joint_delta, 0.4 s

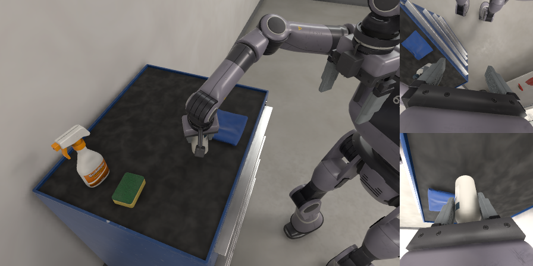R joints 104 20 -122 57 -79 91 -45, 564 -289 972, -9 -36 -93, 97 -24 0, 53. L joints 137 -2 -95 73 -43 98 -104, 338 -49 1228, 0 0 -100, 0 100 0, 94. Torso joints 388. Camera 756 214 1595, -24 -62 -75, -92 39 -3

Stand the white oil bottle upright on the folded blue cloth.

R559602491669485500555492 L500500500501500500501500
